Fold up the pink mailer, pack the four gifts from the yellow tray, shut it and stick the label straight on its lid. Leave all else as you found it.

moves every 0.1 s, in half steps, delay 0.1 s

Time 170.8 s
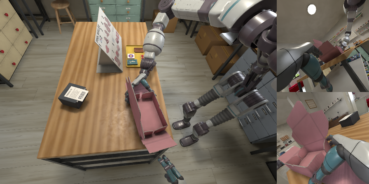C556 R519688359530541414408490463119t534476648i535663633m506648647e563620510 L546695263457553573527585454119t522514652i530370654m506370655e678670234

hold
Ri500499500m500498502
hold
hold
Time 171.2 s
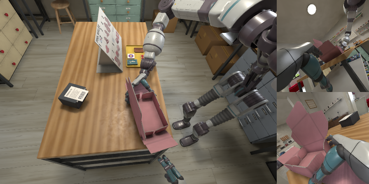C556 R519688359530541414408490463119t534476648i534662633m507648650e563620510 L546695263457553573527585454119t522514652i530370654m506370655e678670234

L501492504t500497501i500503501m500503500
L502486509t500494501i500507501m500506500
L503482511t500491501i500509501m500509500
L505482512t500490500i500509500m500510500
L505480512t500490500i500509500m500511500
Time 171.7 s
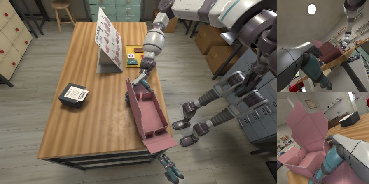C556 R519688359530541414408490463119t534476648i534662633m507648650e563620510 L547692264457553573527585454109t522507653i530378655m506376655e679669234

L505480512500502500500t499490500i500510500m500511500e506490493
L503480511t499490500i500510500m500511500e504490493
L503482511t500489500i500510500m500510500e506492493
L504484514t500489500i500510500m500510500e507498496
